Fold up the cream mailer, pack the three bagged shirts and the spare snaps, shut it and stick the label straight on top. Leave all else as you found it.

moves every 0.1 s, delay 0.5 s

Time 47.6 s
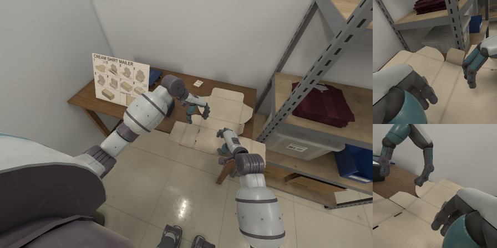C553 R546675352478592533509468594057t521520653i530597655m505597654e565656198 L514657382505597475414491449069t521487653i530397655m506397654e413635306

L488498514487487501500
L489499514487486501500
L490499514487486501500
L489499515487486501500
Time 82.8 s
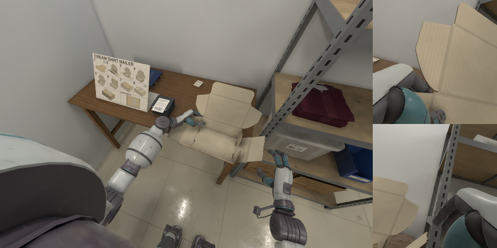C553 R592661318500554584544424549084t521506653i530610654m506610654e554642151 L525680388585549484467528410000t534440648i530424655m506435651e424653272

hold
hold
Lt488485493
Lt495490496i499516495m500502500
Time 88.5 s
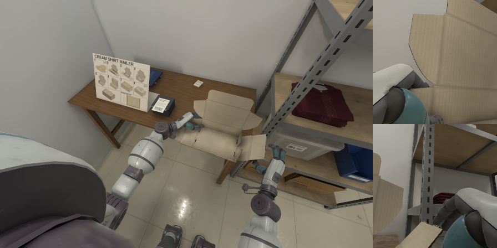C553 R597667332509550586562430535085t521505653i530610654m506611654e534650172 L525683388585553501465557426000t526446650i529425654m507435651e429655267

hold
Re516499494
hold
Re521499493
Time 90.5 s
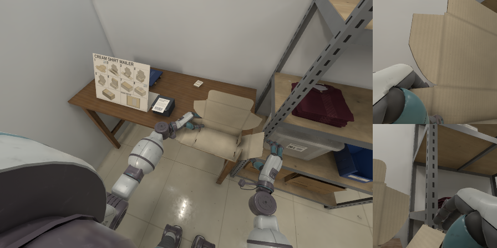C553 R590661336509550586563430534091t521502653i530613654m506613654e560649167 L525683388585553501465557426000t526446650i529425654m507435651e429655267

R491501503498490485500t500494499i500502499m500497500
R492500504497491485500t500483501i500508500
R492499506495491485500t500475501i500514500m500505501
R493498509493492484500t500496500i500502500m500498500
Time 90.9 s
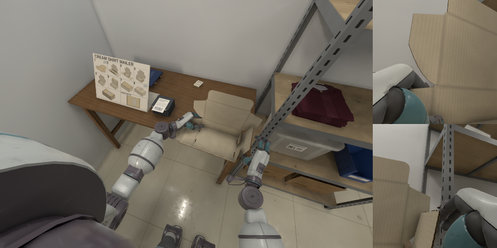C553 R578664341510550586549422539070t521516654i530604655m506608654e567650171 L525683388585553501465557426000t526446650i529425654m507435651e429655267

R494498511492492484500t500501500i500503500m500499500e494504506
R493499511491492484500t500499500i500505500m500503500e518499509
R494500511491492484500t500496500i501508500m500506500e554490514
R494501511491491485500t500499500i501504500m500502500e577481521
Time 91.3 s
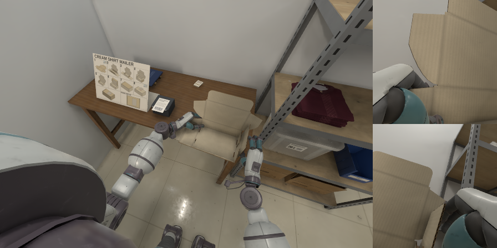C553 R575664342510551586529416546071t521513653i530603655m506605654e576648171 L524683388585553501465557426000t526446650i529425653m507435651e428655267

R494504509490490485500t500499500i501503500m500502500e584474527
R494505508490490485500t500501500i501499500m500499500
R493506507490489485500t500502500
R495505506490490487500t500507500i501496500m500497500
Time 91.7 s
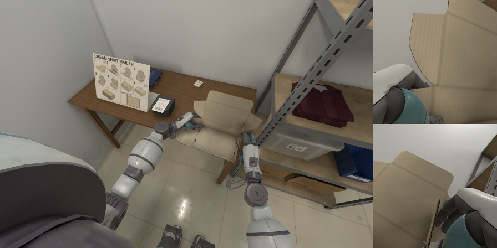C553 R572663346514558580501419559082t521507653i529610655m506608654e583647175 L525683388585553501465557426000t526446650i529425654m507435651e429655267

R498504504t501511500i500493501m500496500
Rt500498500i501497500m500501500
R499503501499499500500m500502500
R500501501i501497500
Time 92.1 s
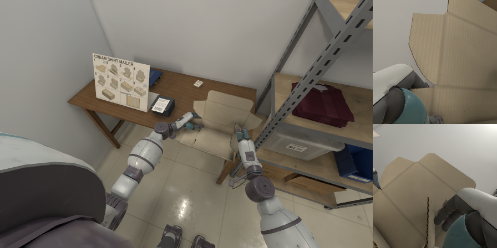C553 R570664348517564575479428566083t521507653i529612655m506609654e613637186 L524682387585553501465557426000t526446650i529425654m507435651e428655267

R501501502500497500500i501497500
R504502504502490500500
R507503506503484500500i501497500
R508504506503481501500
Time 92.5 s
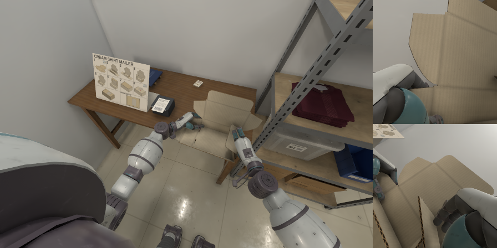C553 R569665349518567572468435569078t521510653i529610654m506608654e622632192 L524682387585553501465557426000t526446650i529425654m507434651e428655267

R508504507503480501500i502498500
R508504506502480501500e490508502
R508503507501480501500e500502511
R508502508499480501500i501498501e511495521
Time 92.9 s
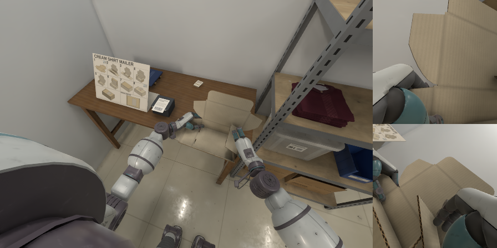C553 R569665350512565575462433564080t521508653i529608654m506608654e624630191 L524682387585553501465557426000t526446650i529425654m507435651e428655267

R508502509498479500500e517492527
R507502509497479499500e521488532
R505500508495483497500e527482532
R502496505491491493500e539467526
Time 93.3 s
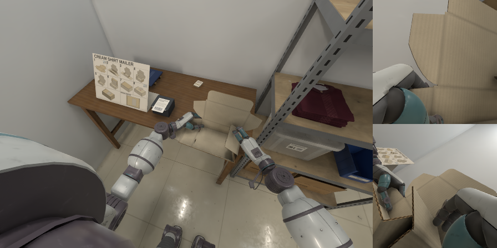C553 R572666352487562577446430547080t521508653i530608654m506608654e621632191 L524682388585553501465557426000t526446650i529425654m507434651e428655267

R500495501487499490500e549452522
R500493499486502488500e550445522
R500494498487503490500e543446525
R499496498487505497500i500499499e533455521
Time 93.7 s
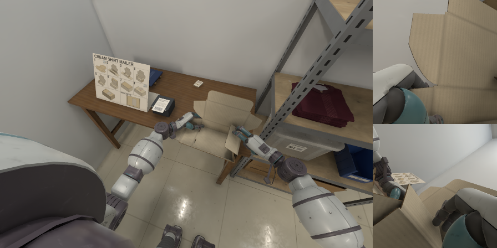C553 R573666355469563571435431533080t521508653i530608655m506608654e628628203 L524683388585553501465557426000t526446650i529425654m507435651e428655267

R498498497486508504500e522466517
R498501496485509508500
R498500497485509510500t500499500i500499500m500502500
R498501497485509511500t500498500i500501500
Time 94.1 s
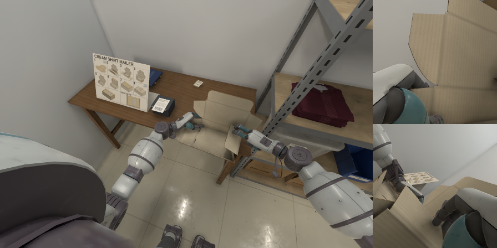C553 R574664354479579557426449543080t521508653i530608655m506608654e646609212 L524683388585553501465557426000t526446650i529425654m507435651e428655267

R497501496486509511500t500499500i500500501m500501500
R496502495489511510500t500496500i500504501m500503500e495509491
R494503494493513507500i500504500m500503500
R493503493497514505500i500504500
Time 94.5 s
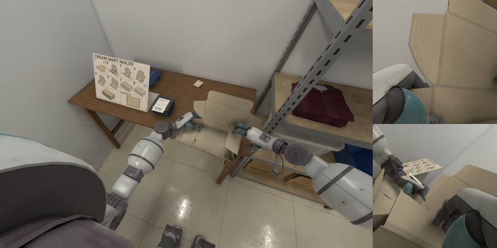C553 R573663352478587543436453561081t521508653i530608654m506609654e653598217 L524683388585553501465557426000t526446650i529425654m507434651e428655267

R493503493498516503500t500495500i500506500m500505500e473539468
R494503492498516502500t500497500i501504500m500503500e467543466
R494503493499516501500t500495500i501506500m500505500e461545466
R495504493499514500500m500503500
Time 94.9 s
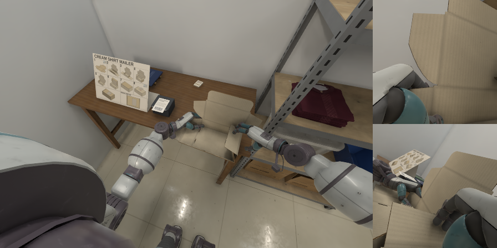C553 R572664349471590534451456576086t521505653i530611655m506611654e652601214 L524683388585553501465557426000t526446650i529425654m507435651e428655267

R495503493498512500500t500495500i500506500m500505500
R496503493497510500500t500497500i500503500m500503500
R496503494497509499500t500495500i500505499m500505500
R496504495498507499500t500493499i500505499m500507500
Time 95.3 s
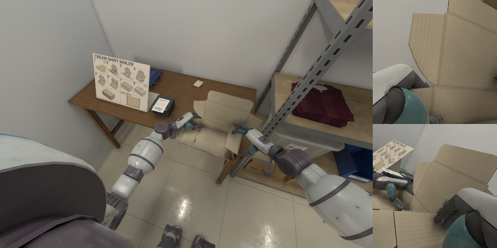C553 R569664345474589536471457585096t521500653i530618655m506615654e640616201 L524683388585553501465557426000t526446650i529425654m507434651e428655267

R498503498498504499500t501491498i500508498m500510500
Ri500508497m500508499
Ri500505498
hold
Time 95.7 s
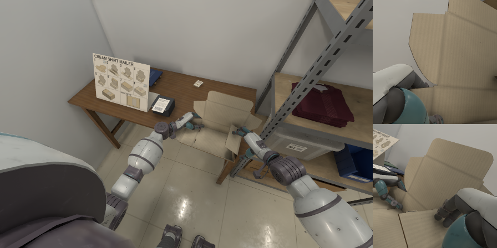C553 R567665342480590538487459590110t521494653i530626654m506621654e627627193 L524683388585553501465557426000t526446650i529425654m507434651e428655267

Ri500502499
R499502500t500497498i500504498m500502499
R498503499499502499500t500497498i501508496m500503498
R497504498499504498500t500498499m500502499
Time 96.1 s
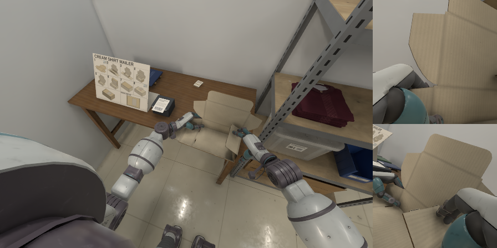C553 R567665341482591538490460591119t522485652i530634652m505632654e624630191 L524683388585553501465557426000t526446650i529425654m507435651e428655267

R496504497498504498500t500496498i501510495m500504498
R496503497498505498500t500498499i501505496m500502499
R495504496497507500500t500495497i501507494m500505497
R492506496497509503500t500499500i501504496m501500500
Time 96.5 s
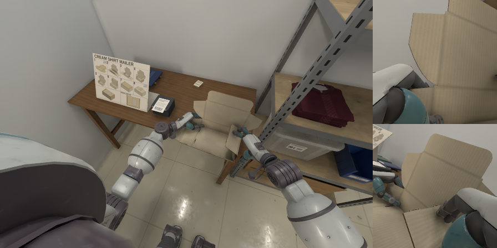C553 R567666340483591537491461592119t522483650i530636651m505634652e623631191 L524683388585553501465557426000t526446650i529425654m507434651e428655267

R490504497498511504500t500496498i501500496m500503498
R488503499499513505500t500497498i500498498m501502498
R487502502500515506500i499497502
R489500504501514505500t500503501i499501500m500496502
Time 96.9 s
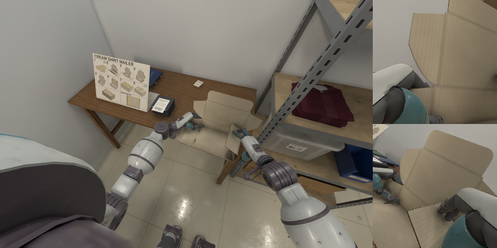C553 R565667338487592536499463593119t522479648i530644645m505639650e614636188 L524683388585553501465557426000t526446650i529425654m507434651e428655267

R494499505502509503500i500498503m500495503
R500499505503504500500t500504502i500494504m500495503
R503500505504500499500i500491507m501494503
R503501505505499498500t500500501i500489507m500495503
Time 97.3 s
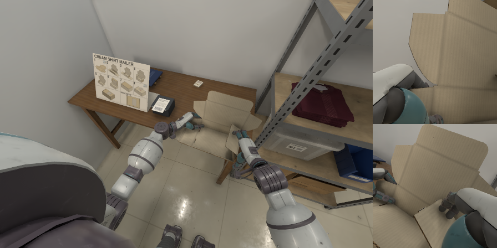C553 R561667338486591538517464592119t522476646i530643643m506642648e596645184 L524683388585553501465557426000t526446650i529425654m507434651e428655267

R503501505506498498500t500496498i500488506m500495503
R502502505506498498500i500492503m500495502
R502502504t499502500i500497501m500499500
Rt499516505i500491503m500497500
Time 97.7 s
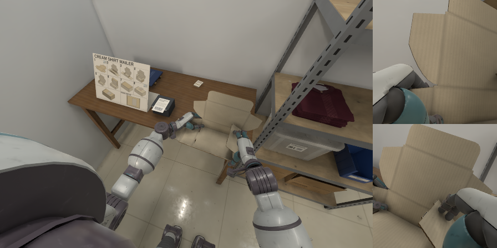C553 R560666339487589544525460588119t522480648i530640648m506636651e586649182 L524683388585553501465557426000t526446650i529425654m507434651e428655267

Rt500520506i500488503m500496500
Rt500512503i500492502m500497500
Rt500510503i500491502m500495501
Rt500509503i500492502m500495501
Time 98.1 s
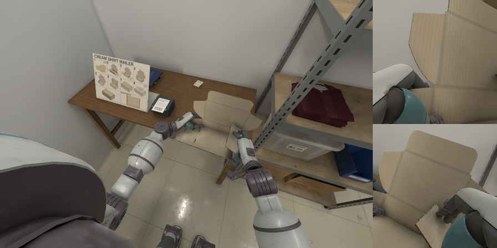C553 R561666341489586550522453586119t522477647i530631653m506630654e585648180 L524683388585553501465557426000t526446650i529425654m507434651e428655267

Rt500509503m500495501
R500502503500500498500t501509503i500493502m500496501
R500502505501500496500t501514503i500487500m500491500
R501502505502500495500
